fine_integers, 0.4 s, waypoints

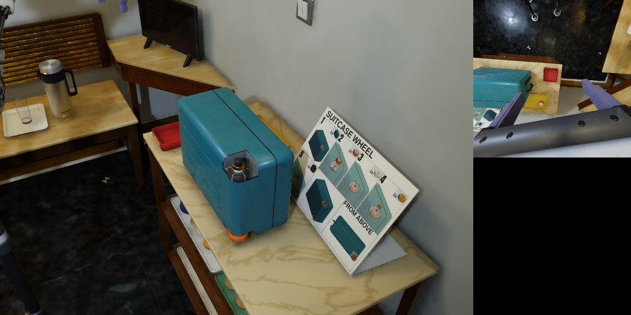R 665 -36 546, 0 0 -100, 0 100 0, 110. Base. Camera 2 -1237 1006, 55 56 -62, 71 -70 0
66547,-3561,54650,-3,31408,-19,11000,0,0,0

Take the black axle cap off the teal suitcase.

66572,-3546,54689,-6,31410,-15,11000,2553,-1198,-382
